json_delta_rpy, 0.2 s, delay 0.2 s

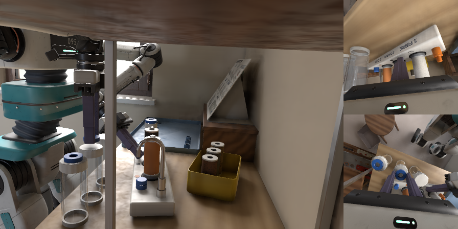R 370 -250 179, 1 0 -100, -33 94 0, 39. L 416 -32 57, 76 -24 -61, 30 95 0, 0. Base. Camera 707 -806 381, -23 95 -21, 97 24 5

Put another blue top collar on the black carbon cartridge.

{"right": {"position": {"x": 8.6, "y": 15.1, "z": 7.7}, "grip": 0.27}}
